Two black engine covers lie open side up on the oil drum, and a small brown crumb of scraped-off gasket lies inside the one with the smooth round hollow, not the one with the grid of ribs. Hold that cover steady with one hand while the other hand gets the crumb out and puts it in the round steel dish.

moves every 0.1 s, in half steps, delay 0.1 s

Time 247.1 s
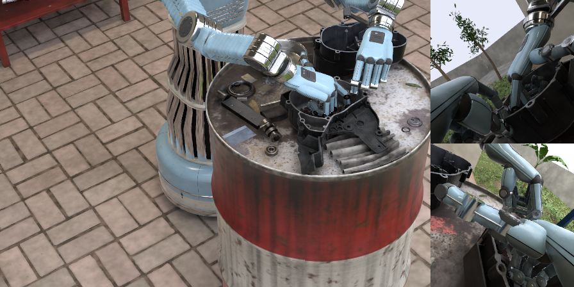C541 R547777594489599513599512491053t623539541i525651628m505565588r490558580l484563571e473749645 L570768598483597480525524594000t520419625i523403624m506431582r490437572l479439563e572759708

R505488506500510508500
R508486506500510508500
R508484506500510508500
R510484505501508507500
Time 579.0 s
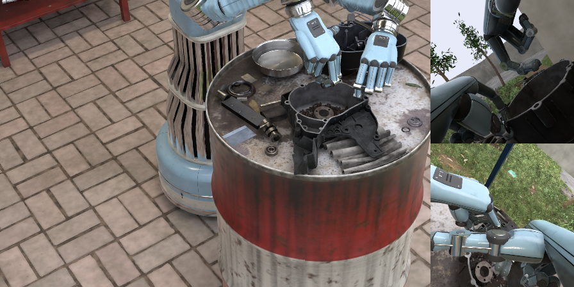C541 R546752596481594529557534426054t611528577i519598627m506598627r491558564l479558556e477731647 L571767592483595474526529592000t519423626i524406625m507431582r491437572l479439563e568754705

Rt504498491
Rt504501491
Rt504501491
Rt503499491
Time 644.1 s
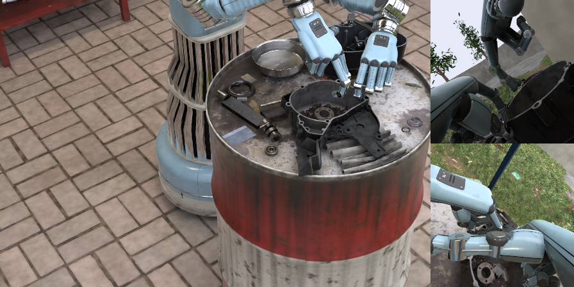C541 R547752596480594529560535428108t608528580i517656627m505650626r491558563l479558556e478730648 L571767592483595474526529592000t519423626i524406625m507431582r491437572l479439563e568754705

Rt505502492m501505501
Rt504502492
Rt504502492
Rt504502492
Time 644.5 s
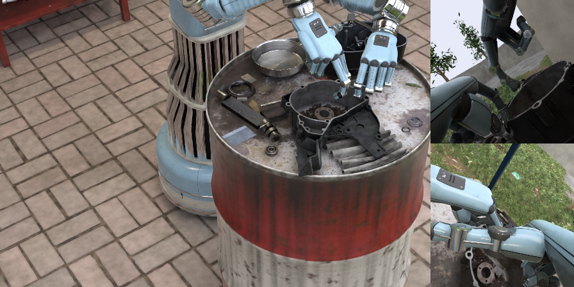C541 R547752596480594529560535428108t614530570i517656627m505655627r491558563l479558556e478730648 L571767592483595474526529592000t519423626i524406625m507431582r491437572l479439563e568754705

Rt504502492
Rt504502492
Rt503502492
Rt503502491
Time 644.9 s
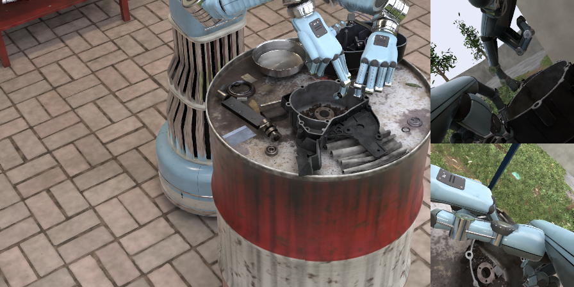C541 R547752596480594529560535428106t619533560i517656627m505655627r491558563l479558556e478730648 L571767592483595474526529592000t519423626i524406625m507431582r491437572l479439563e568754705

Rt502501491
Rt502502491
Rt502503491
Rt502503491
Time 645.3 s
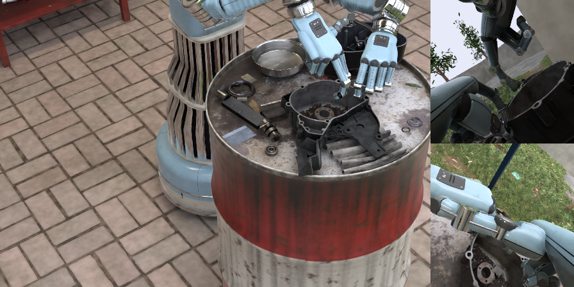C541 R547752596480594529560535428103t622536547i517656627m505655627r491558563l479558556e478730648 L571767592483595474526529592000t519423626i524406625m507431582r491437572l479439563e568754705

Rt502502492
hold
Rt500501497
Rt500500499
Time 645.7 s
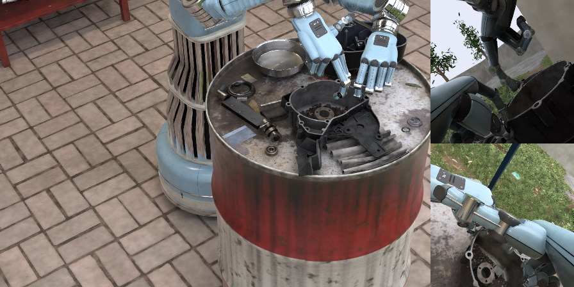C541 R547752596480594529560535428102t624538541i518657627m505655627r491558563l479558556e478730648 L571767592483595474526529592000t519423626i524406625m507431582r491437572l479439563e568754705

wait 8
Ri501501500
hold
hold
Ri501501500
hold
hold
Ri501501500
hold
hold
Ri501501500
hold
hold
Ri501501500
hold
hold
Ri501501500
hold
hold
R500498500t489491532i493494500m499438489r500505508l501502504
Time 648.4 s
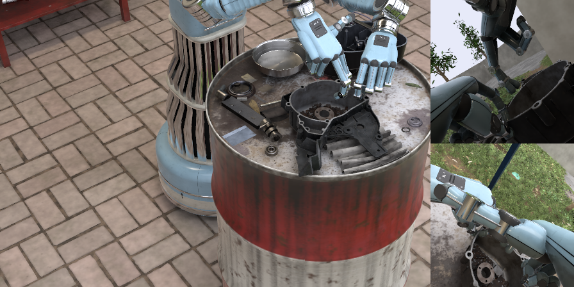C541 R547752596480594529560535428104t624538541i523661627m506655627r491558563l479558556e478730648 L571767592483595474526529592000t519423626i524406625m507431582r491437572l479439563e568754705

Rt467485559m501415458
Rt439484572l501501503
Rt413492556r499501502l501500502
Rt426498529m501495491r499501501l501501502
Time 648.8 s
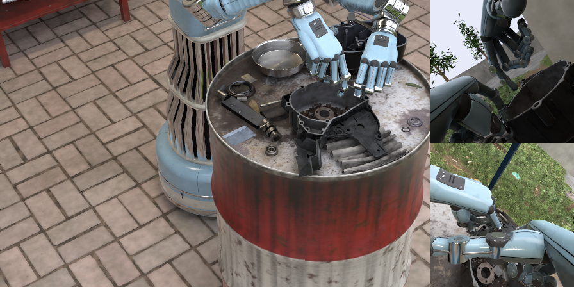C541 R547752596480594529560535428076t566521617i516655627m507571587r491563571l479560561e478730648 L571767592483595474526529592000t519423626i524406625m507431582r491437572l479439563e568754705

Rt454502510m500497495
Rt497500500m498502506r500498494l501499495
Rt509499499m498504507r500498494l501498496
Rt509499499m498504507r500498495l501498496
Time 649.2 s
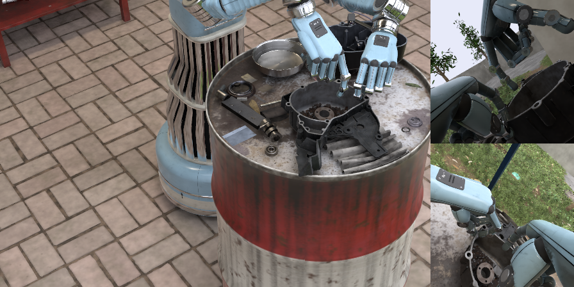C541 R547752596480594529560535428075t530522626i516655627m506572589r491561567l479559558e478730648 L571767592483595474526529592000t519423626i524406625m507431582r491437572l479439563e568754705

Rt509499499m500505507r500497495l501499498
Rt509498498m500505507
Rt509498498m500505507
Rt509499498m500506507
